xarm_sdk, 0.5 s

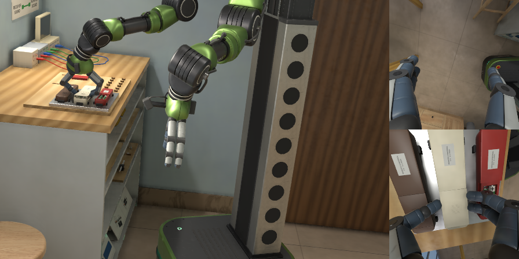R 561 -79 834, -16 -9 -98, -92 36 12, 41, tips 0 -29 128, 12 28 130, -12 30 130. L 440 591 897, 10 7 -99, -16 -98 -9, 126, tips 0 75 145, 12 -74 147, -12 -74 147. Base. Camera 817 1838 1413, -31 -89 -33, -95 30 10
right.set_servo_cartesian([561.2, -79.4, 834.3, 173.1, -8.4, -110.3])
right.set_gripper_position(276)
right.move_thumb(0.0, -29.1, 128.3)
right.move_index(11.5, 28.3, 130.3)
right.move_middle(-11.5, 29.6, 129.8)
left.set_servo_cartesian([439.6, 591.2, 896.8, -175.1, -5.0, -9.6])
left.set_gripper_position(850)
left.move_thumb(0.0, 75.2, 145.4)
left.move_index(11.5, -74.1, 146.5)
left.move_middle(-11.5, -74.1, 146.5)
base.move(0.0, 0.0, 0.0)

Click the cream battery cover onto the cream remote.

right.set_servo_cartesian([561.0, -79.6, 841.5, 172.7, -10.0, -110.1])
right.set_gripper_position(267)
right.move_thumb(0.0, -28.7, 128.5)
right.move_index(11.5, 28.5, 130.3)
right.move_middle(-11.5, 27.2, 129.4)
left.set_servo_cartesian([440.3, 591.3, 896.7, -175.1, -5.0, -9.6])
base.move(-0.1, 0.1, 0.0)
